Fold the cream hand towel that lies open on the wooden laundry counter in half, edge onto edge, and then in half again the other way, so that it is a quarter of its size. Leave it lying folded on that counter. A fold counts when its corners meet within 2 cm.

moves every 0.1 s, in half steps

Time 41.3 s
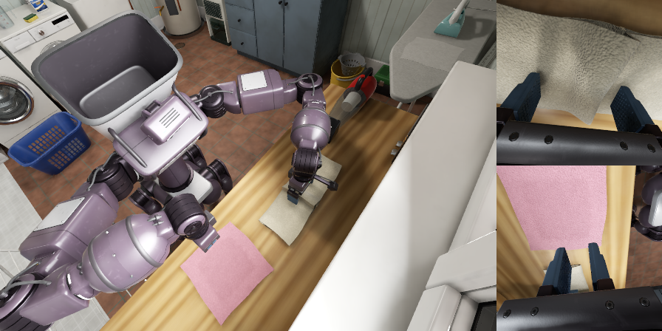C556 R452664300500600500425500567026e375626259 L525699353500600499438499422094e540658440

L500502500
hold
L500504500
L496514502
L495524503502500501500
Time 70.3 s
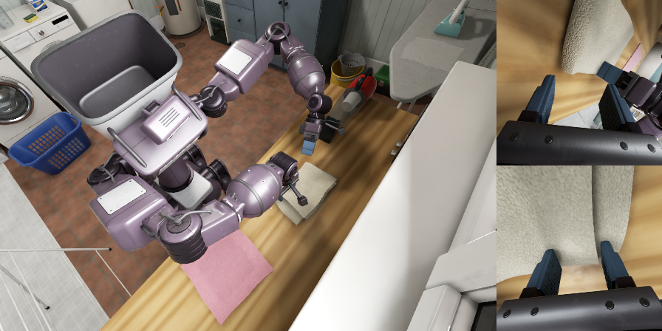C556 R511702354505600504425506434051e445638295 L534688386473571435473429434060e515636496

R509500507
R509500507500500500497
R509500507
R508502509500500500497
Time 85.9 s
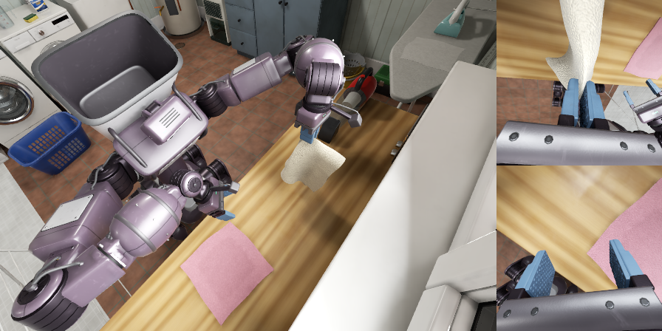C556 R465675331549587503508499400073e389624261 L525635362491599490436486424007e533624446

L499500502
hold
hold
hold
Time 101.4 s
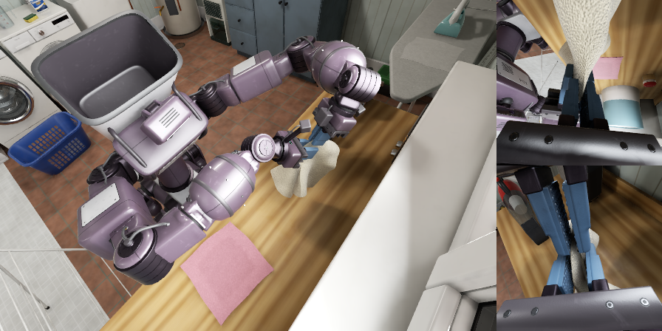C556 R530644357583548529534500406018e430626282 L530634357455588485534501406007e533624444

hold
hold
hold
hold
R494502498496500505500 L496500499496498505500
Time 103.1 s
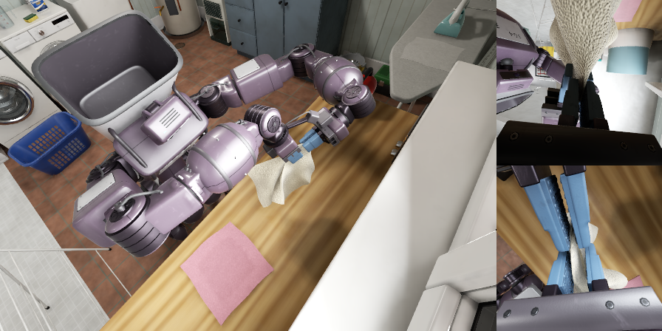C556 R517645354546589505536486408018e431611293 L522638357419545462537487408007e536638456

R484500495487502520509e517508514 L490508497485502522500e514574498
R487502494485504522497e522514515 L490510497485502522500e512584497
R484498495484504520500e522512517 L488504499484502520500e509582495
R481496498484502520500e518504519 L486500502484502520500e505578494
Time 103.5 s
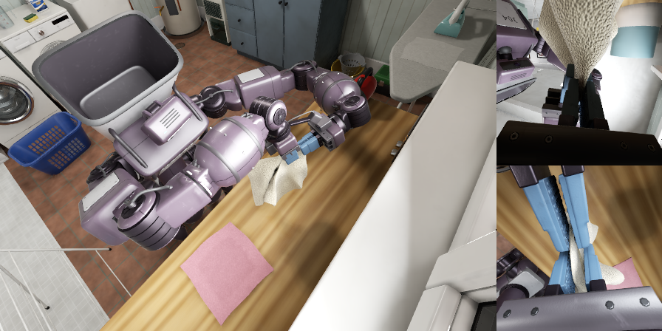C556 R513646352531595494537482409018e436613296 L519639356413528459537483409007e538655455

R484498498487502520500 L490504500487502520500e502568491
R490500497490502515500 L494506498489504517500e500556490
R493500499493502509500 L496502499493502509500
L497500500
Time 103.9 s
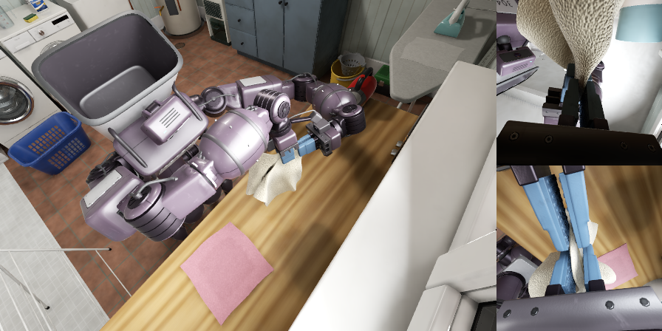C556 R511646352521597487538479410014e438612300 L517640356410514459538480410007e538667454

R499498502500500500496
R500500500500500500509
R500502500500500500497
hold
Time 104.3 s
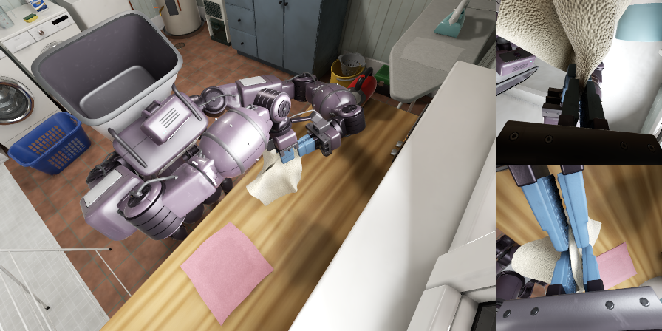C556 R511646352520597485538479410012e438612301 L517640356410514459538480410007e538667454

hold
hold
R500500500
hold
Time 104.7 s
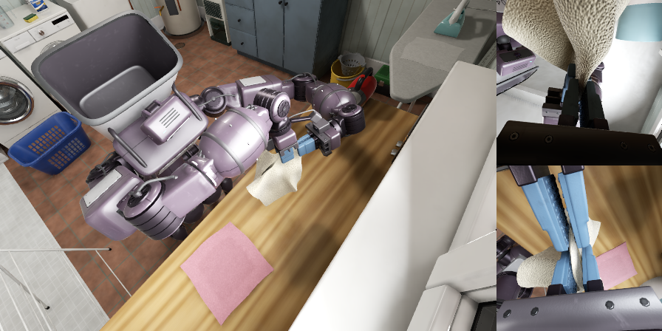C556 R511645352520597485537479410011e438612301 L517640356410514459538480410007e538666454

hold
hold
hold
hold
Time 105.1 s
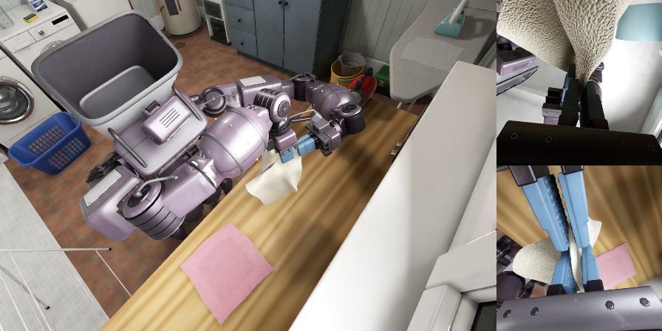C556 R511645352520597485537479410011e438612301 L517640356410514459538480410007e538666454

hold
hold
hold
hold
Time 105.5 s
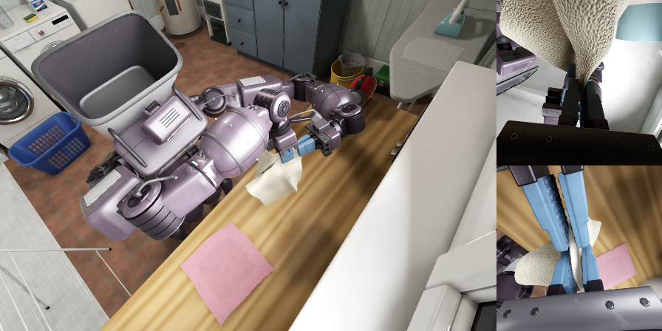C556 R511645352520597485537479410011e438612301 L517640356410514459538480410007e538666454

hold
hold
hold
hold
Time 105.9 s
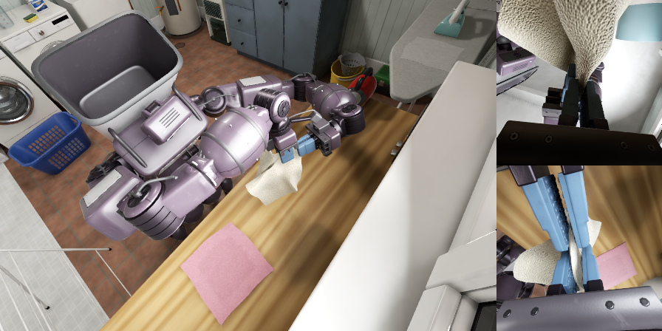C556 R511645352520597485537479410011e438612301 L517640356410514459538480410007e538666454

hold
hold
hold
hold
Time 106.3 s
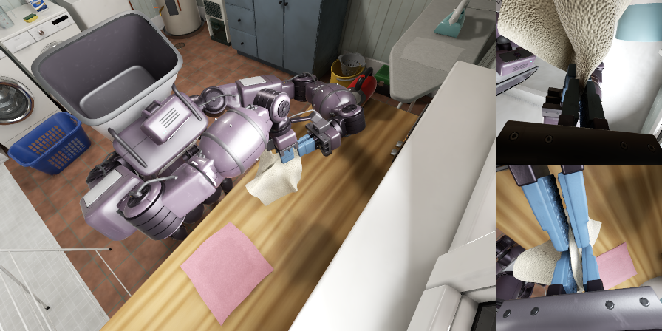C556 R511645352520597485537479410011e438612301 L517640356410514459538480410007e538666454

hold
hold
hold
hold
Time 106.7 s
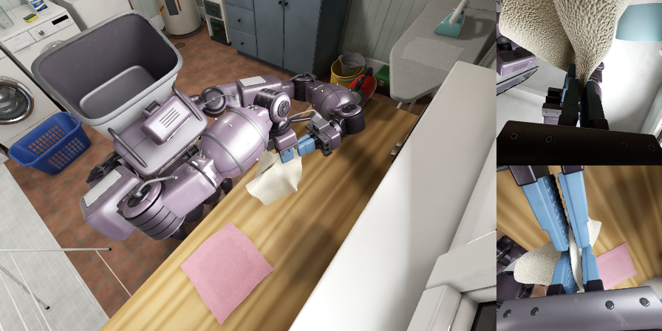C556 R511645352520597485537479410011e438612301 L517640356410514459538480410007e538666454

hold
hold
hold
hold
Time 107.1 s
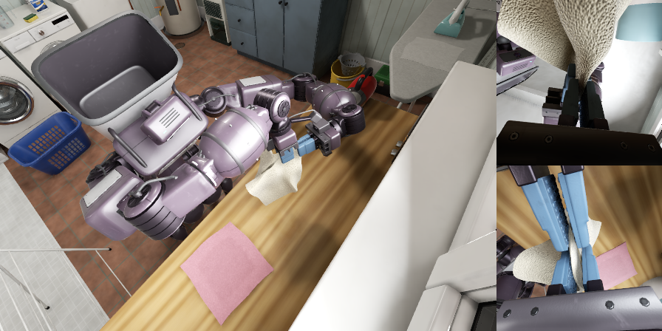C556 R511645352520597485537479410011e438612301 L517640356410514459538480410007e538666454

hold
hold
hold
hold
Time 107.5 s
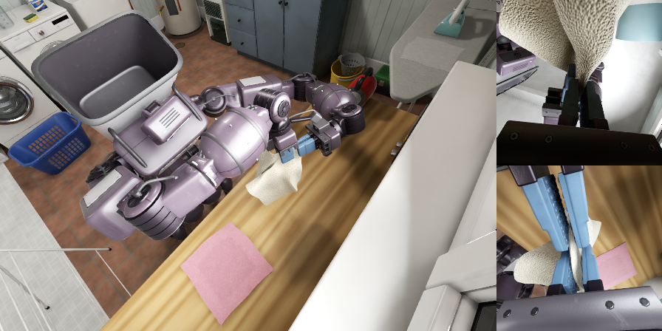C556 R511645352520597485537479410011e438612301 L517640356410514459538480410007e538666454

hold
hold
R496500499
R494502498
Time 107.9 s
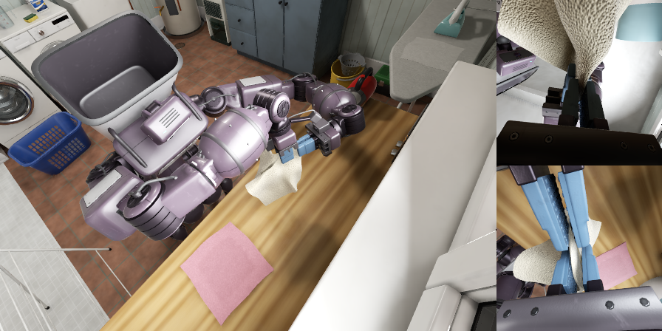C556 R511645352520597485537479410011e438612300 L517640356410514459538480410007e538666454

R489502494
R485502493
R479504491
R476504489 L506498502500500500497
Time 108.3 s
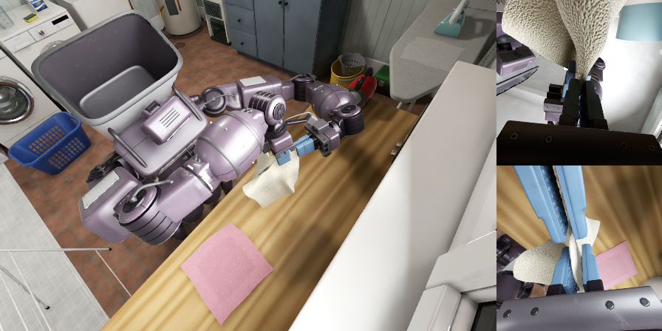C556 R508646351521597486538479410011e436612298 L517640356410513459538480410006e538667454

R476504489
R476504489 L504500501
R479504491
R482502491
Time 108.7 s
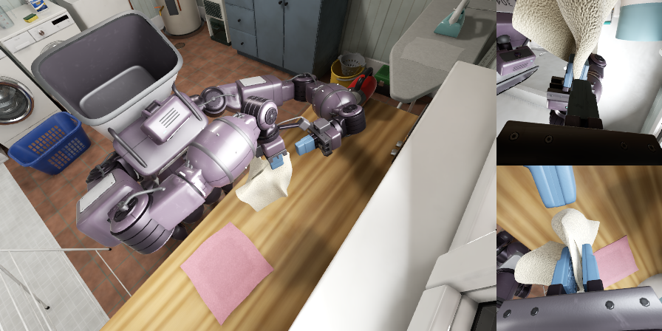C556 R503647349520597486538479410011e433612294 L518640356410514459538480410000e538667454

hold
hold
hold
L500500500
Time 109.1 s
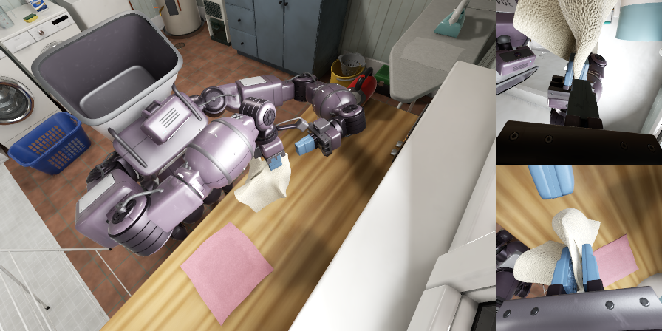C556 R502647348520597486538479410011e432612293 L518640356410514459538480410000e538667454

hold
hold
hold
hold
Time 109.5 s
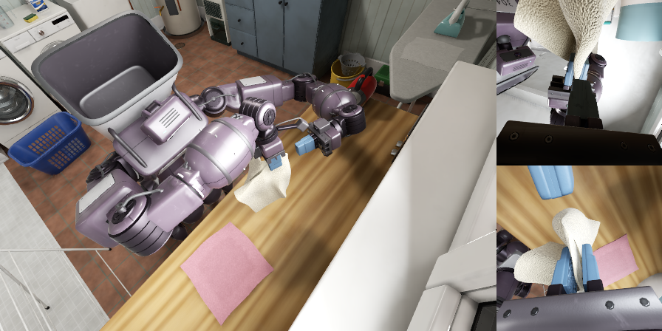C556 R502647348520597486538479410011e432612293 L518640356410514459538480410000e538667454

hold
hold
hold
hold
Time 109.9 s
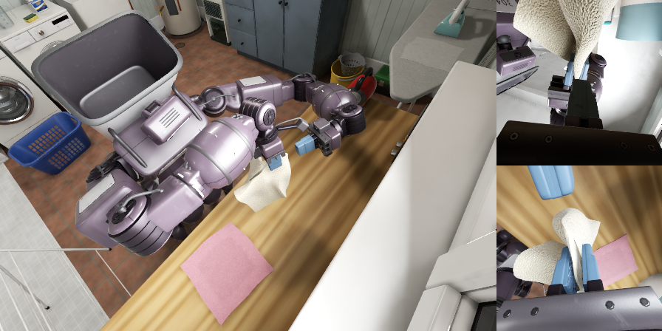C556 R502647348520597486538479410011e432612293 L518640356410514459538480410000e538667454

hold
hold
hold
hold
hold
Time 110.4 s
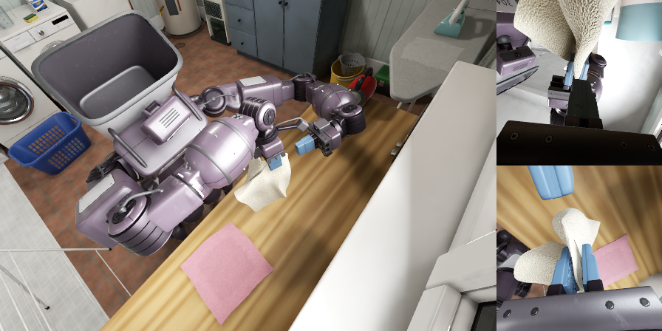C556 R502647348520597486538479410011e432612293 L518640356410514459538480410000e538667454

hold
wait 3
L500500500500500500540
L500500500500500500540
L500500500500500500540
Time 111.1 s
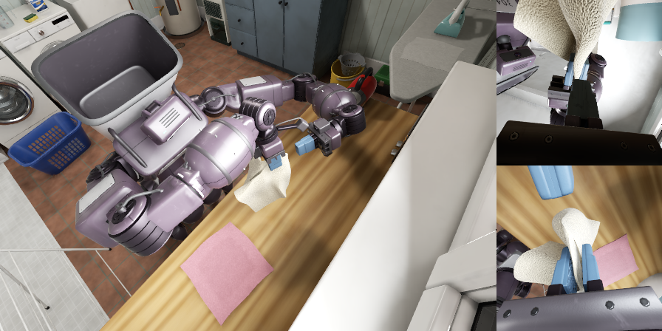C556 R502647348520597486538479410011e432612293 L518640356410514459538480410000e538667454

L500500500500500500540
L500500500500500500540
L500500500500500500540
L500500500500500500531
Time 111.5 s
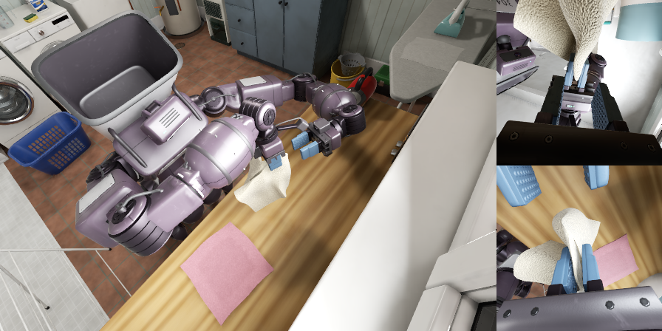C556 R502647348520597486538479410011e432612293 L518640356410514459538480410045e538667454

hold
hold
hold
L497500498
L492500497e499510494
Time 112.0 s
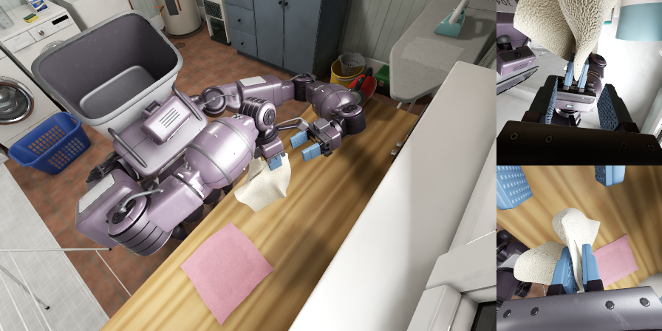C556 R502647348520597486538479410011e432612293 L517640356410514459538480410055e539667453

L483502492e501520488
L471504485e501528483
L464508482e500534477
L461504482e499534476
